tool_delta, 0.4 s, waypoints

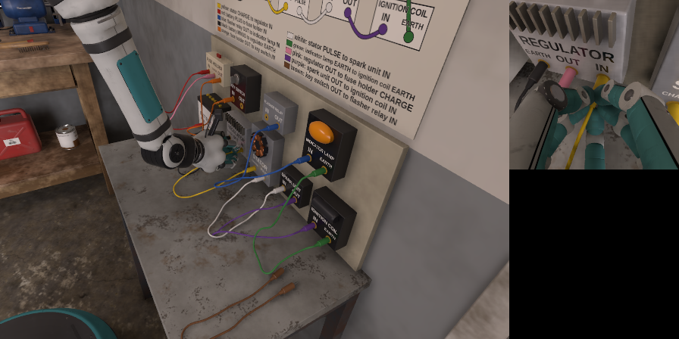R -42 487 739, 51 46 72, 16 77 -61, 8, tips 0 -12 146, 11 -4 147, 7 10 146, -7 11 147, -11 -5 147. Base. Camera 553, 3 59 80, 100 -5 0

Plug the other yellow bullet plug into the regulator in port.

R502499471500501500523t500489500i511496500m506508500r491510499l486497499 B500500500
